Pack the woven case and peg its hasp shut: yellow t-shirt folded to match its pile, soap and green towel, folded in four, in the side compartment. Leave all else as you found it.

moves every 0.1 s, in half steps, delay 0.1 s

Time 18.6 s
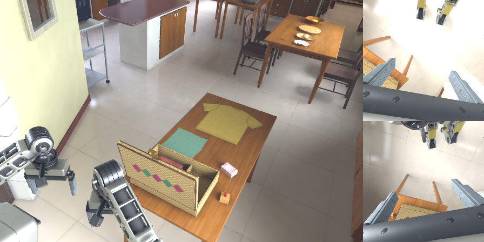C537 R464691369500600500400500500110e501671317 L413687393500600500400500500110e362667355

hold
R506490506506506498500 L490492504506504498500
R517476517516516497500 L476480509516510497500
R523468521522520495500 L466472511522514497500
R523466523524522493500 L463470512524516497500
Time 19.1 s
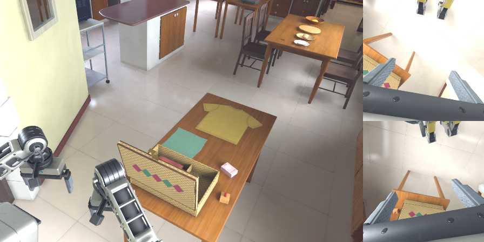C537 R466687371502600508400501508110e500670316 L409685395502600508400502505110e359666354

R525466525524522493500e500500498 L463472514524516495500
R525466525524522493500e502502502 L463472514524514495500
R525468525524522493500 L463470512524514497500
R525466523524522493500 L465468513524514497500
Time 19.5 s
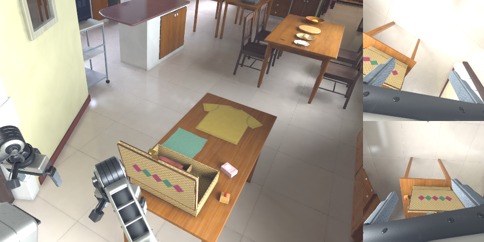C537 R471681376509597522403503523110e500670315 L402679397506597523401503515110e348663349

R525464523524522493500 L465468513526514495500e447498486
R525462523524522493500 L465470515524516495500e442504495
R525462523524524493500e492494498 L465470515524516495500e446508502
R525464523524524493500e498498506 L465470513524514497500e448512504
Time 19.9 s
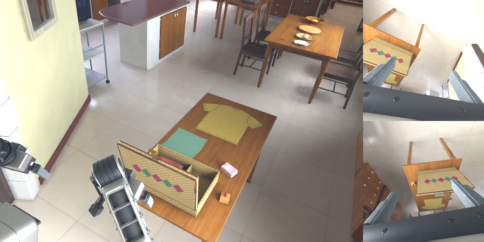C537 R477672381520590539409502542110e497668313 L394672401514590541404502529110e337662346

R517474519518516495500e500500508 L476476509518510497500e462510504
R508488508 L488490503
hold
L502500500
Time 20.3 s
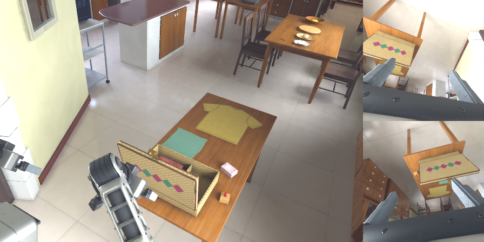C537 R480667384527585546414500550110e497668314 L389668402519585550406500535110e329664347

hold
R504508500498510504500 L498508502498502502500
R510522500496522508500 L494520506496506502500
R512532501493530512500 L490526510494508504500
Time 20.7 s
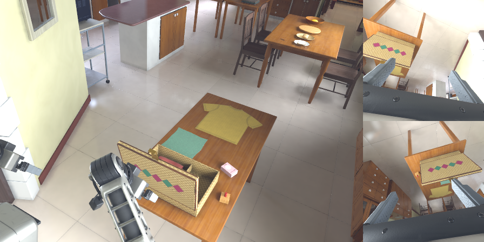C537 R481669384527586544416499555110e497668314 L389669402518585549407500536110e329665347

R512532499493532512500 L489528512494508504500
R514532499493532512500 L492528510494506504500
R512532499493532512500 L492528508494508504500
R512532497493532514500 L492526508494508504500
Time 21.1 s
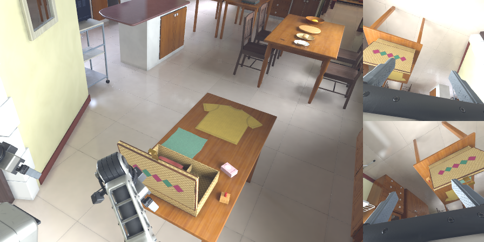C537 R484676384528590533432495573110e497668315 L387675404519588544409499541110e326667350

R512530497493532514500 L492526510494508504500
R514530499493532512500 L492526508494508504500
R514528499493532512500 L490526508492506502500
R512528499493532512500 L488526507492506504500
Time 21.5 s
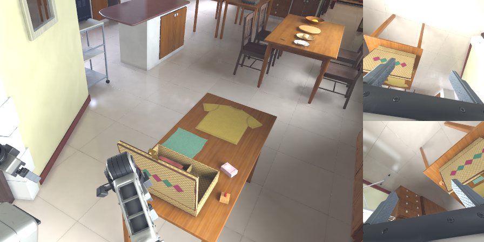C537 R487683383526594521453493588110e498669315 L385681406519590538411499546110e323669353

R512528499493532514500 L490526508494508504500
R512530499493534514500e519512517 L492526510494508504500e490508506
R510530498493532512500e523514519 L490528510494508504500
R510532498493532512500 L490528508494508504500
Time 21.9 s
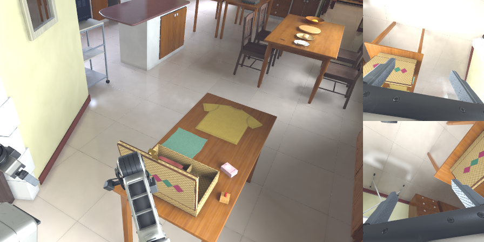C537 R489689383521597511477494597110e500670317 L383687408518593533414499551110e321671356

R510530498493532512500 L488526507494508504500
R510530498493532512500 L488526507494508504500
R510530500493532514500 L488526507494506504500
R508520500496524510500 L490518506494504502500
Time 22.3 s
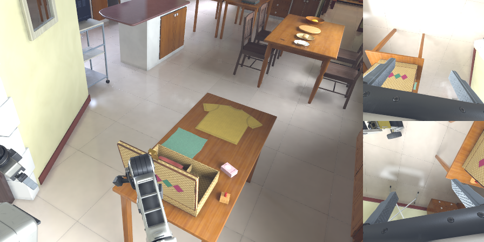C537 R491696383513599502501498600110e503672319 L381693410518595527418499557110e319674358

R504508500498510504500 L496508502
hold
hold
hold
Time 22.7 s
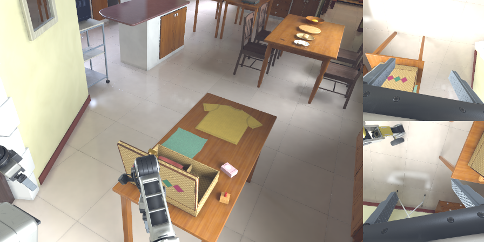C537 R492698383510599499509500600110e504672320 L380694410518595525418500557110e318675359

B502500503
B505500511
B511500521
L498502502 B516500532
R498502504 B522501542
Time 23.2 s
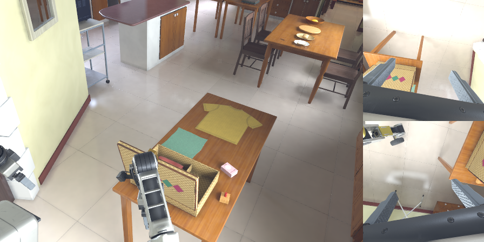C537 R490697388510599500506500600110e503672325 L376694411517595526416500555110e316675359

L498500502 B526502551
L496500502 B530502559
B533502565
B536502571
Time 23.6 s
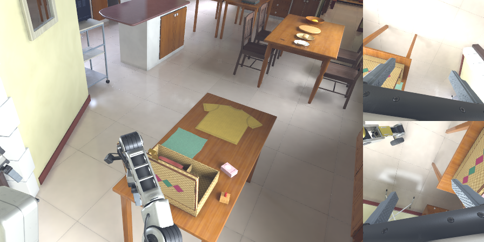C537 R476698411510599501491500600110e499672351 L360694418513595528409500542110e309675356

R498500502 B538502575
B540503578
B540503579
B540503579
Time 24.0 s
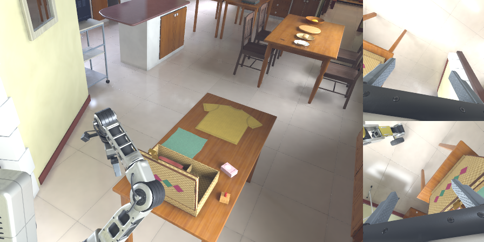C537 R449698441510599503469500595110e485672388 L335694422506595530402500520110e299675350

B539503577
B537503573
B534502568
B531502563
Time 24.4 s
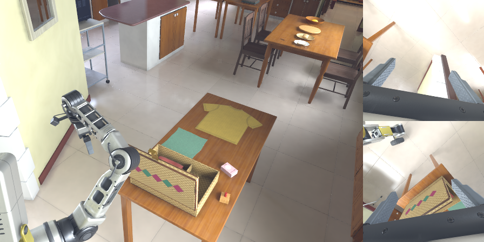C537 R415698465509599505447500585110e462672421 L308694420499595531400500497110e290675342

R502498498 B528501556
B524501547
B520501538
R504500498 B514501528
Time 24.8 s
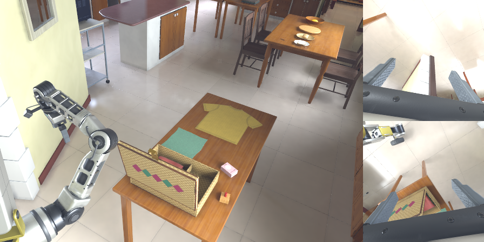C537 R387698478508599507434500575110e441672442 L290694414494595530402500480110e285675334

B509500517
R506500500 L504498500
B503500498
R502500500 B507500493
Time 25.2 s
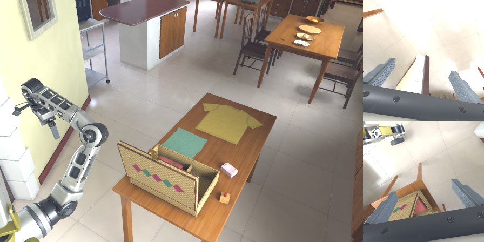C537 R377697480507599507429500571110e433672449 L283694412492595530403500474110e283675332

B513500488
B519499483
B525499478
B530499473
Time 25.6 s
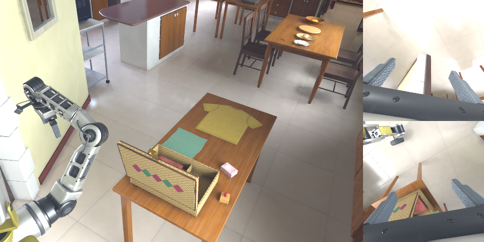C537 R377697483507599507432500573110e432672450 L282694418493595530403500477110e279675338

L500502504 B535499468
B540499464
B544499460
L500500502500502500500 B548498456
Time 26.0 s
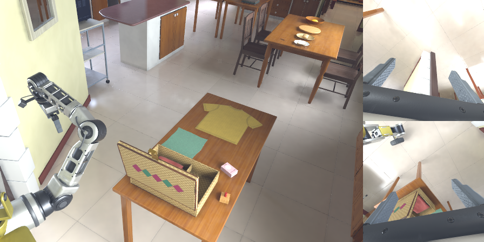C537 R378697493508599507439500579110e429672455 L276694437496595530401500487110e266675358

R502500500 B553498452
B557497449
B560497445
B562496442
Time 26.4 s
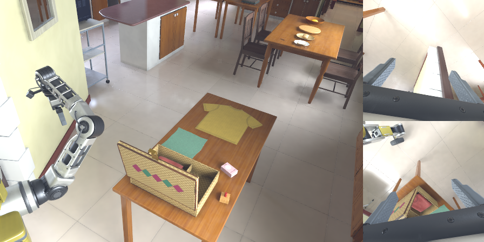C537 R380697508509599505451500587110e425672462 L272694467501595531400500502110e250675390

B565496440
B568496438
B570496436
B571496434
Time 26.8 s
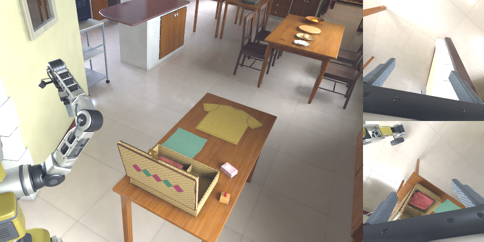C537 R386697525510599504468500595110e422672472 L272694505506595530402500520110e236675433

B572496433
B573496433
B574495433
B574495433
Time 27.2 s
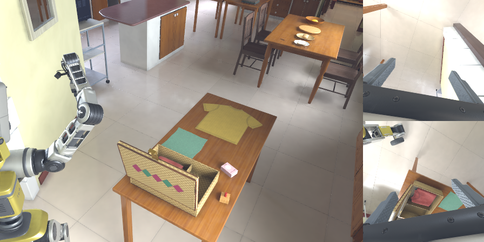C537 R396697542510599502487500599110e421672483 L280694546512595528408500539110e231675483

B573495433
B572496434
B571496435
B569496436
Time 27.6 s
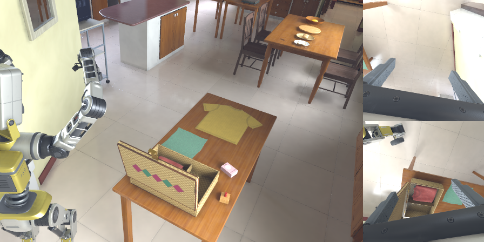C537 R410697558510599499508500600110e422672495 L297694585518595525418500557110e236675533

B567496438
B564497441
B561497444
B558497447
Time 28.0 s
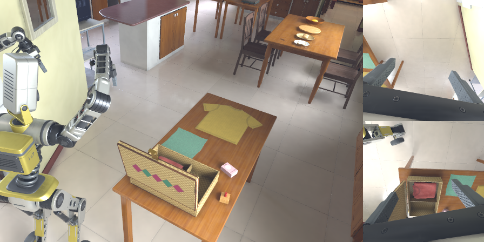C537 R425697570510599498526500596110e425672505 L320694617522595521430500572110e250675578

B555497450
B551498453
B546498457
B542499461
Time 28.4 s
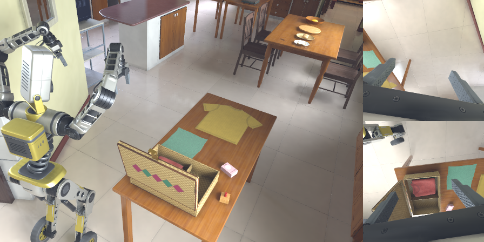C537 R439698577509599496541500591110e429672513 L342694640525595518442500582110e267675612

B537499466
R500500500 L498500500 B532499471
B527499475
B522500480
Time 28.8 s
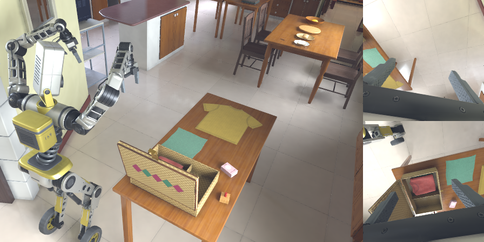C537 R449698581509599495551500586110e432672518 L359694654527595515451500587110e282675634

B517500485
R498500500 B511500490
R498500500 B506500494
B506500498
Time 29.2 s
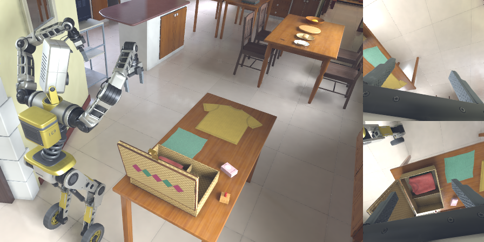C537 R454698582509599494555500584110e434672521 L368694660527595514456500590110e289675643

B516500500
B531500501
B545500500
B554500500
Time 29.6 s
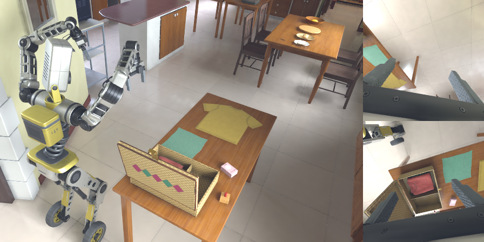C537 R457697587509599495555499584110e437672526 L371694665528595514456500590110e293675650

B557500500
B555500500
B547500500
B535500500
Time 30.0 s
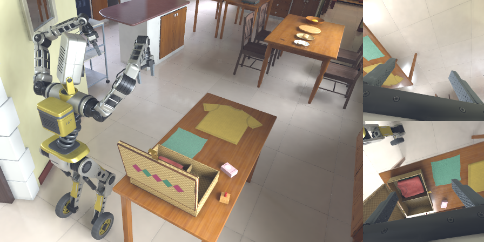C537 R469698609509599494555500584110e449672548 L383694687528595514456500590110e304675671

B519500500
hold
hold
hold
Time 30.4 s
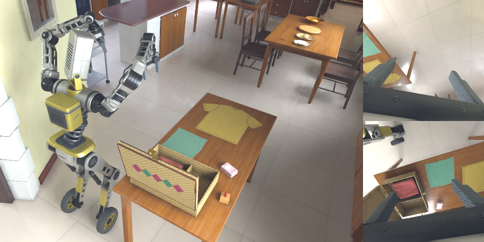C537 R474698619508599494555500584110e454672557 L388695696527595513456500590110e309675680

hold
L500502502500498500500
hold
hold
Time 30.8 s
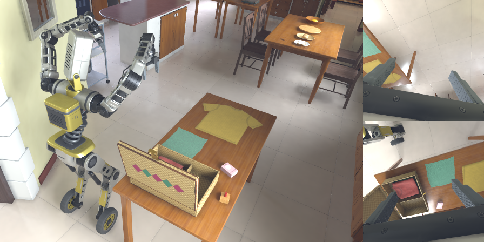C537 R473698617509599494555500584110e453672556 L387694695527595514455500589110e308675679

hold
hold
B503500500
B508500500
